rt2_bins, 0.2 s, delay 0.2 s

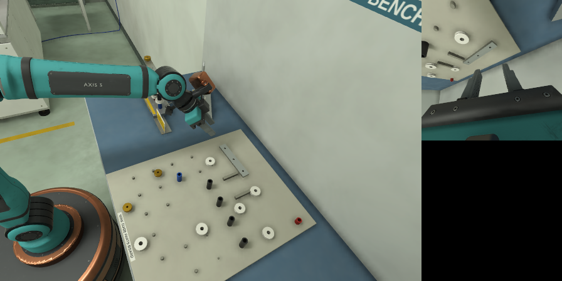R 708 -268 133, 50 -38 -78, 61 79 0, 44. Base. Camera 304 -654 701, 48 45 -75, 76 -64 10

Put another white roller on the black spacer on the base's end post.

0 122 118 115 128 128 127 153 128 128 128
